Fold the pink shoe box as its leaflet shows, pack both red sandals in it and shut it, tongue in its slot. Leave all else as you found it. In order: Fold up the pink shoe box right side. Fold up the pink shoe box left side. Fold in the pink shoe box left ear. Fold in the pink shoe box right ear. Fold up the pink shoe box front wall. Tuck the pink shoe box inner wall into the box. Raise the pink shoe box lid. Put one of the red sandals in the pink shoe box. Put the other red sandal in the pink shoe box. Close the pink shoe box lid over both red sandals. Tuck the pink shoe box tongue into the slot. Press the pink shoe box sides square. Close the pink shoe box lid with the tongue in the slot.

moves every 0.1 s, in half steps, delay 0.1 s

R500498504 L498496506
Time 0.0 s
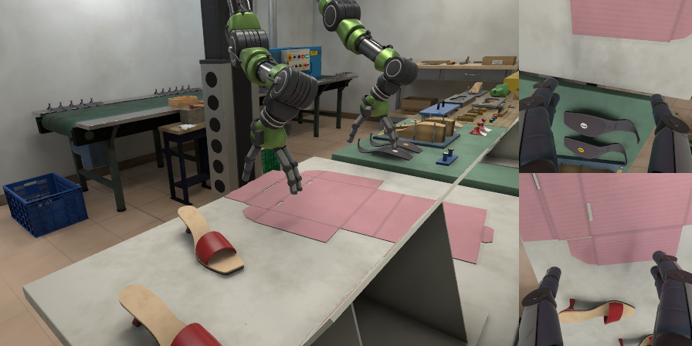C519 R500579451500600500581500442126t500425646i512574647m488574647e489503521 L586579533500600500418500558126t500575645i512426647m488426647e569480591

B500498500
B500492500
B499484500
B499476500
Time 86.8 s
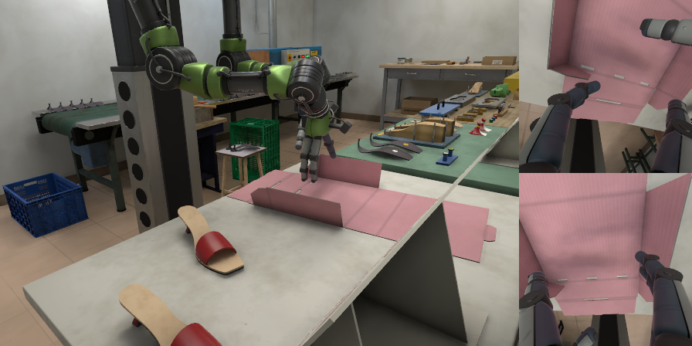C519 R533577467502600502444502417125t500407636i512544653m488555651e441512482 L529573505493598482465480408105t500595634i512484650m488463646e472517587

Ri500484499m500492499
Ri500489498m500493499
Ri500492497m500493498
Ri500493497m500493498
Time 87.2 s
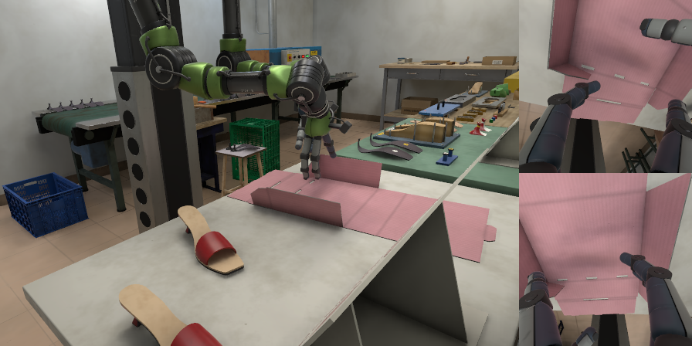C519 R533577467502600502444502417112t500407636i512527651m488546649e441512482 L529573505493598482465480408105t500595634i512484650m488463646e472517587

Ri500494497m500493498
Ri500495497m500494498
hold
hold
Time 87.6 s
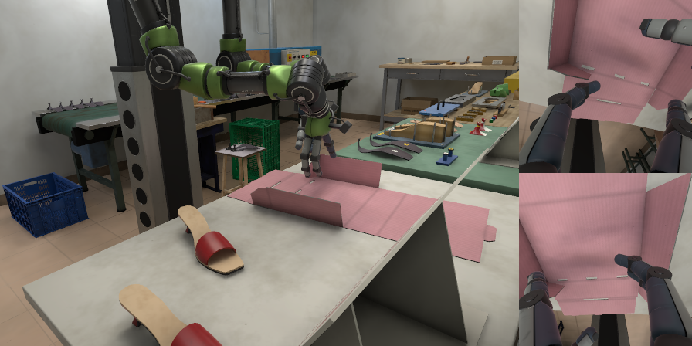C519 R533577467502600502444502417106t500407636i512520647m488539647e441512482 L529573505493598482465480408105t500595634i512484650m488463646e472517587

R478490478506500496500 L522502474506508498500t500474512i500453498m500473501
R456484456512500492500 L548504448512516494500t500480512i500448499m500463500
R436482436518500488500 L568504428516520492500i500450495
R428486430518500488500 L572506426516520492500
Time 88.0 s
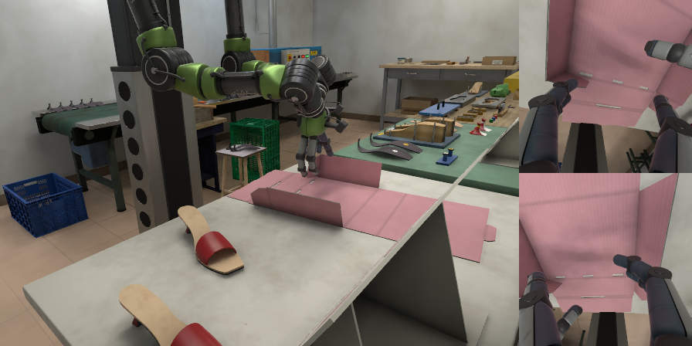C519 R527575462505600507444509417105t500407636i512519647m488537647e437513481 L536574498495599487459486410125t500576645i512437650m488430648e481517579

R428490430518500488500 L572508428516520492500
R428498434518500488500 L568512432514520492500m500499500
R426516448522498486500 L570522436512516490500
R434536460524496484500 L560540446512514494500i500499500
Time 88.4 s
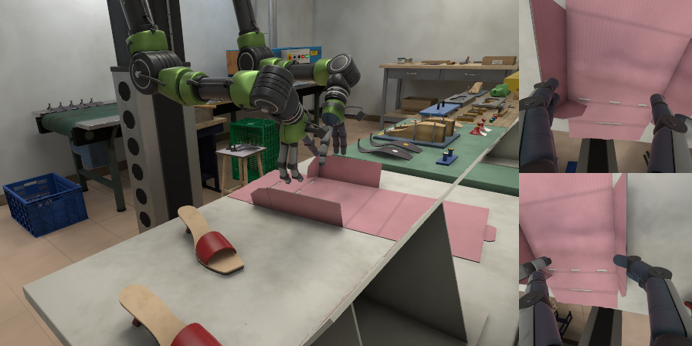C519 R516574450513597518445523420104t500407636i512519647m488537647e431515479 L548576487498600496448496415126t500575646i512427647m488426647e496513564

R450560478522498484500 L546562458508510496500
R468574490520498488500 L534578470
R484558500512500492500 L520590482
R492530502 L512590492
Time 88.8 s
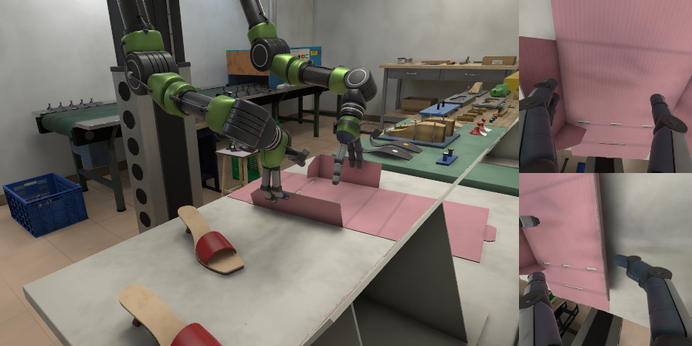C519 R509585447521593531448537423104t500407636i512519647m488537647e430514475 L555589480499600501444500417126t500575646i512426647m488426647e506507553

L504564498
L500532502
hold
hold
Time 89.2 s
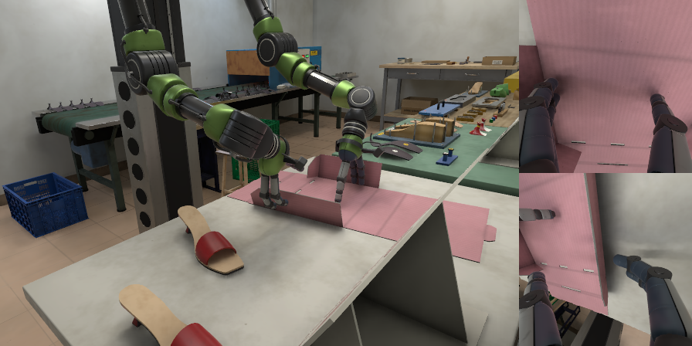C519 R509586448521593531448537423104t500407636i512519647m488537647e430514476 L556597480499600500444500417126t500575646i512426647m488426647e510505550

hold
hold
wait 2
R502500502 L500498504
hold
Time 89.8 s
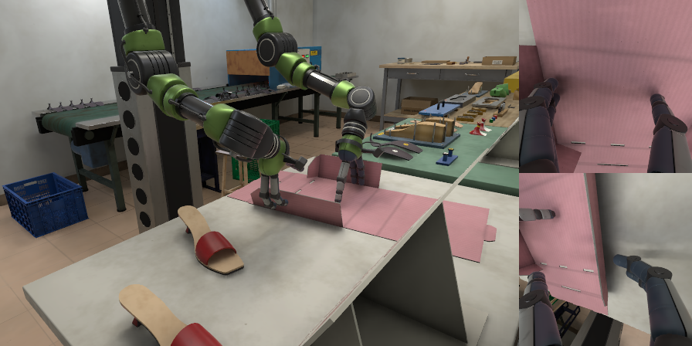C519 R509586448521593531448537423105t500407636i512519647m488537647e430514475 L556597480500600500444500417126t500575646i512426647m488426647e510505550

hold
hold
R504500506 L498504502
R506502512 L498510500
R510502516 L498512500
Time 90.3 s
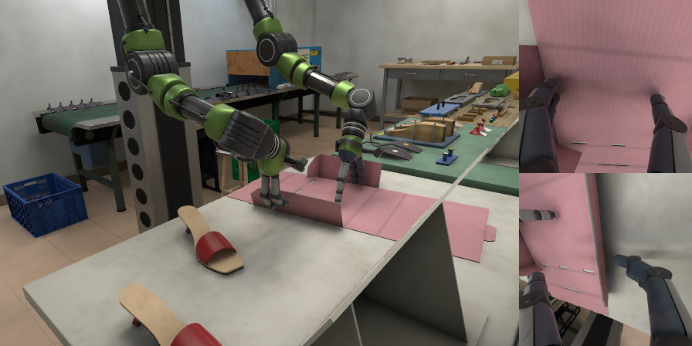C519 R510586448521593531448537423105t500407636i512519647m488537647e430514475 L556598480500600500444500417126t500575646i512426647m488426647e510505550

R512500518 L500512500
R512496516 L500510500
R512494516502500498500 L498510500
R512490520
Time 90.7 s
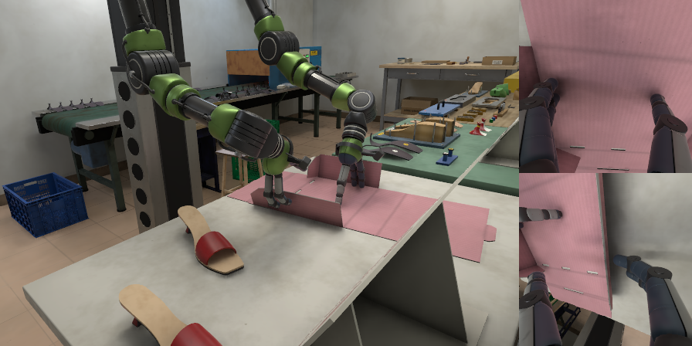C519 R511587450521593531448537423105t500407636i512519647m488537647e431514476 L556599480500600500444500417126t500576646i512426647m488426647e511504548

R514486524504500498500
R518486528
R520488532502500498500
R520494532502500498500i500499499 Lt500499500
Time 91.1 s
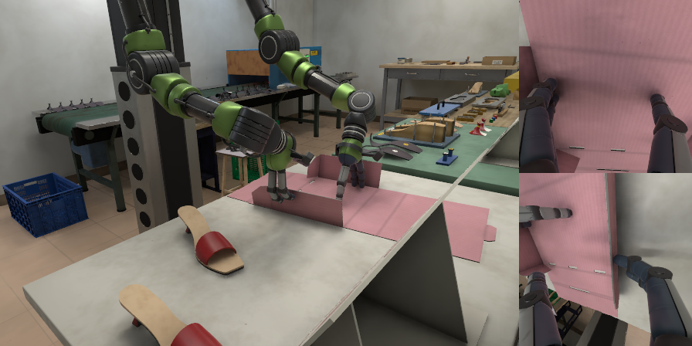C519 R514585454522592532449539424105t500407636i512520647m488537647e431514477 L556600479500600500444500417126t500575646i512425646m488425646e512503548

R520496532i500498499 Lm500502501
R520502530504500498500 Li500502501
R520506530i500497499
R518510526504500498500i500496499 Lm500503501
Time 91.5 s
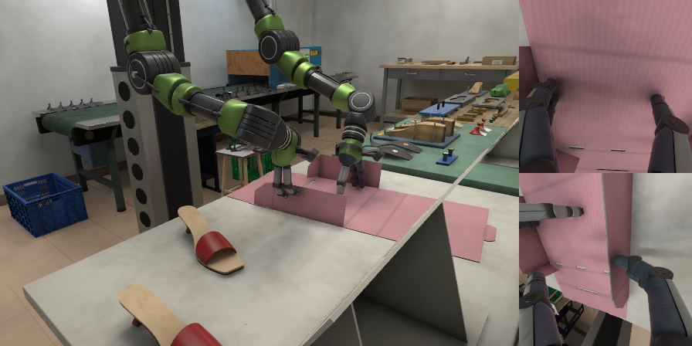C519 R518584460523591534449541424105t500407636i512520647m488537647e431514478 L556600479500600500444500417126t500575645i512425646m488425646e512503548

R516512524502500498500i500495499 Li500503501
R514510520
R510508518502500498500 Lm500503501
R508508514i500498500 Li500503501
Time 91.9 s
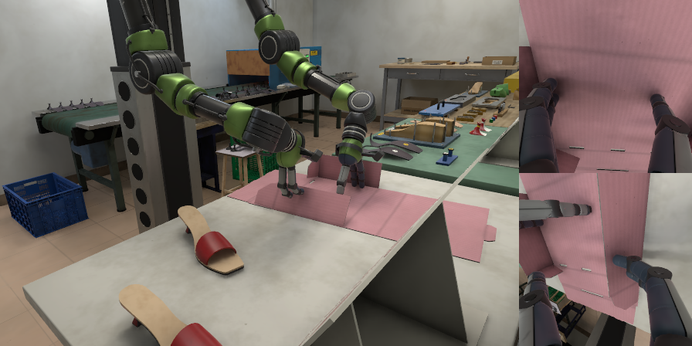C519 R520586464523591535449542425104t500407636i512518646m488537647e433514479 L556600479500600500444500417126t500575645i512425646m488425646e512503548

R506510512i500500501 Lm500504501
Ri500502501
Ri500504501 Li500503501
Ri500506501 Li500504501
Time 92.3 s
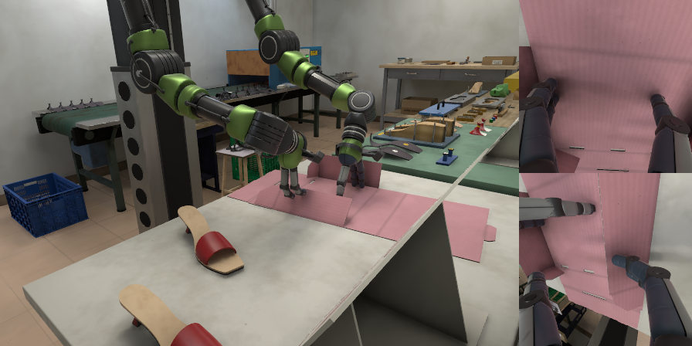C519 R521587465524590535450543425104t500407636i512518646m488537647e433514479 L556600479500600500444500417126t500575645i512425646m488426646e512503548

R500502502i500508501 Lm500504502
Ri500508501 Li500504502
Ri500505501
Ri500501501 Lm500504502
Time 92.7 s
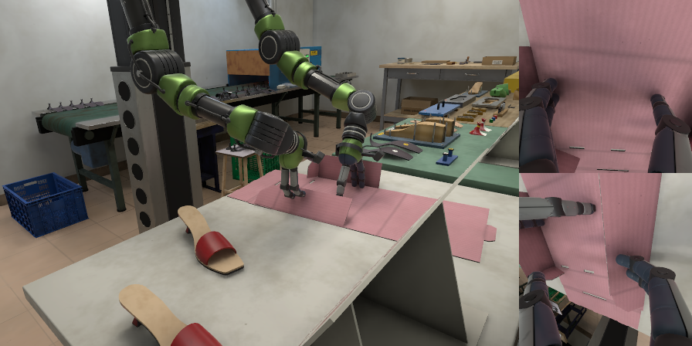C519 R522588465524590535450543425107t500407636i512524647m488537647e433514479 L556600479500600500444500417126t500576645i512426646m488425646e512503548

Ri500496500
Ri500492500
Ri500488499
Ri500485497 Lt500498501
Ri500484495 Lm500505502
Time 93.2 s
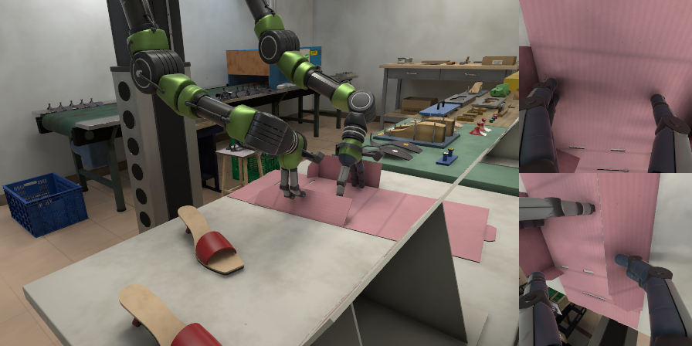C519 R521588465524591535449542425105t500407636i512520648m488537647e433514479 L556600479500600500444500417126t500575645i512425646m488425646e512503548

R500500504i500487495
Ri500494496
Ri500505499 Li500505502
Ri500516502
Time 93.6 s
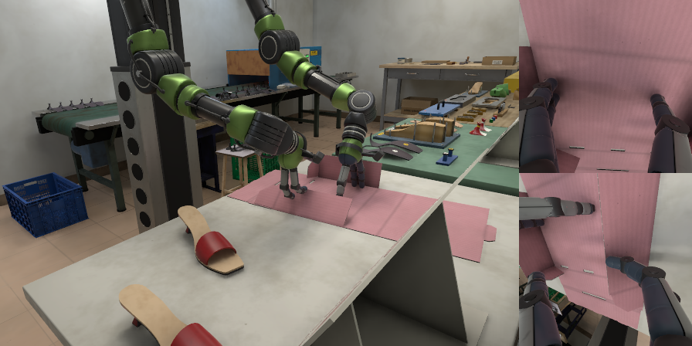C519 R521588465524591535449543425099t500407636i512509643m488537647e433514479 L556600479500600500444500417126t500575645i512426646m488426647e512503548

Ri500521505
Ri500524505 Lm500505502
Ri500517504
Ri500508503
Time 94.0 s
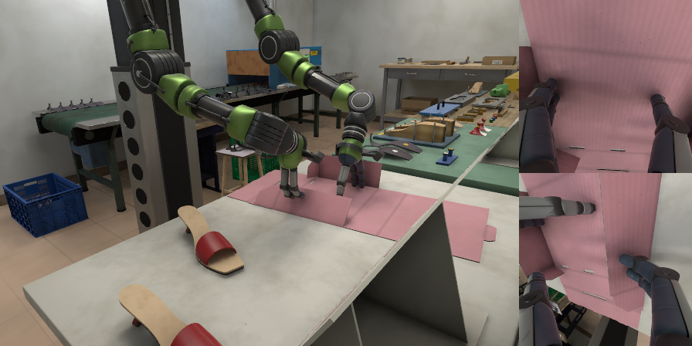C519 R521588465524590535450543425112t500407636i512533648m488537647e433514479 L556600479500600500444500417126t500575645i512426647m488426647e512503548

Ri500496502
hold
hold
hold
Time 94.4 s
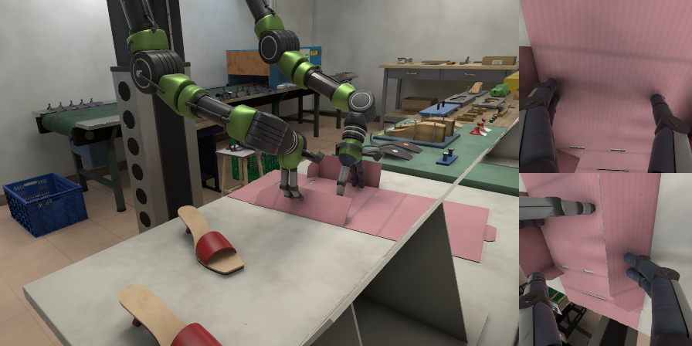C519 R521588465524591535449543425112t500407636i512534650m488537647e433514479 L556600479500600500444500417126t500575645i512426647m488426647e512503548

hold
hold
hold
hold
hold
hold
Lt500497501m500506502
hold
hold
hold
Li500505502
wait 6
Lt500498502
hold
hold
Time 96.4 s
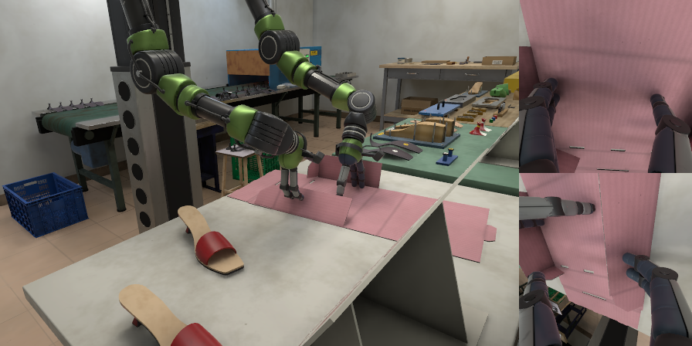C519 R521588465524591535449543425111t500407636i512533650m488537647e433514479 L556600479500600500444500417126t500575646i512426647m488426647e512503548

Lt500497501i500505501
hold
hold
Li500505502
hold
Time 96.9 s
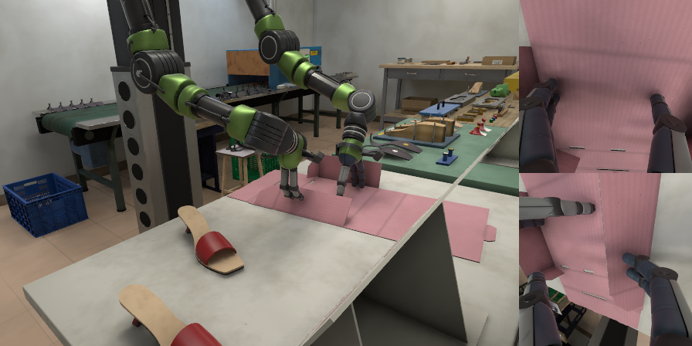C519 R521588465524591535449543425111t500407636i512533650m488537647e433514479 L556600479500600500444500417126t500575646i512426646m488426647e512503548

hold
hold
Lt500497500
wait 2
Lt500497501
Li500504502
hold
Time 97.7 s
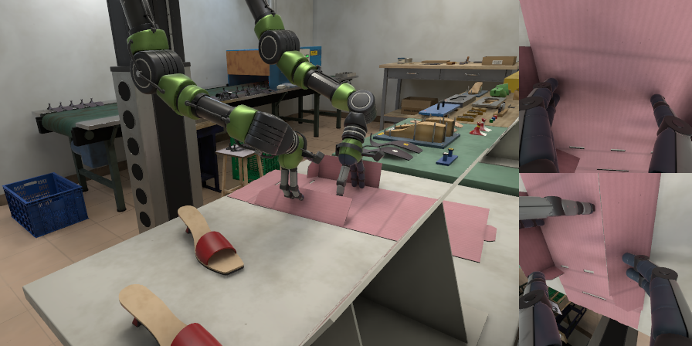C519 R521588465524590535449543425111t500407636i512532650m488537647e433514479 L556600479500600501444500417126t500575645i512426647m488426647e512503548

Lt500497502
hold
hold
hold
hold
L498506504500500500500
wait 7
Lm500505501
hold
hold
Li500503501m500504502
Lm500503502
hold
hold
Lm500503501
hold
Lm500502501
hold
hold
hold
hold
